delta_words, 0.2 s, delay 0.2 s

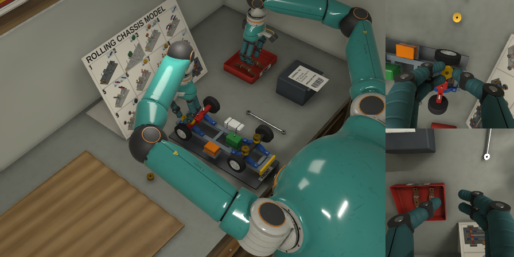R 186 1173 1380, 0 100 0, -62 0 -78, 27, tips 0 -23 145, 12 21 147, -12 22 147. L -42 1167 1112, 0 100 0, -88 0 48, 9, tips 0 12 145, 12 -15 146, -12 -13 146. Base. Camera 1315, -1 74 67, 100 1 0

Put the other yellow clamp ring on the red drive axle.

R right 0 tipaway 0 open 1t500501500i500500500m500500500 L right 49 down 4 away 59 tipaway 0 close 9t500491496i500508497m500506497 B500500500
